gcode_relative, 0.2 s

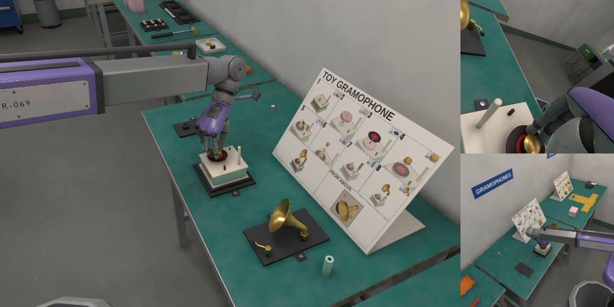R 665 70 85, 0 0 -100, -81 -58 0, 20, tips 14 29 122, 24 65 123, 6 63 123, -8 29 65, -18 31 57. Base. Camera 375 -658 692, 33 71 -62, 91 -42 -1

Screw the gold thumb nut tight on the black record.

G91 G1 X0.0 Y0.0 Z0.0 A0.0 B0.0 C0.0 S26.2
M100 (thumb) -0.4 -5.3 0.2
M100 (index) 0.2 4.5 0.1
M100 (middle) -0.1 5.5 0.3
M100 (ring) 0.4 -1.1 0.3
